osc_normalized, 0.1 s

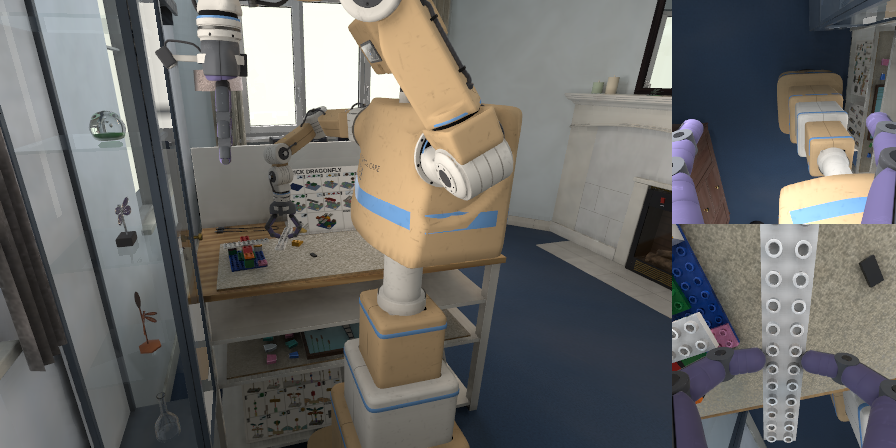R 256 -478 104, 0 0 -100, -96 29 0, 25, tips 0 -21 130, 0 20 130. L 397 182 545, 4 0 -100, 0 -100 0, 126, tips 0 75 146, 0 -74 147. Base. Camera 372 804 641, -22 -91 -35, -97 24 -1

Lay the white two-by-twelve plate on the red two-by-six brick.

[0.044, -0.027, 0.015, 0.000, -0.006, -0.111, 0.84, 0.000, 0.000, 0.000, 0.000, 0.000, 0.000, 0.000, 0.000, 0.000, 0.000, 0.000, 0.000, -1.00, 0.000, 0.000, 0.000, 0.000, 0.000, 0.000, 0.000, 0.000, 0.000]
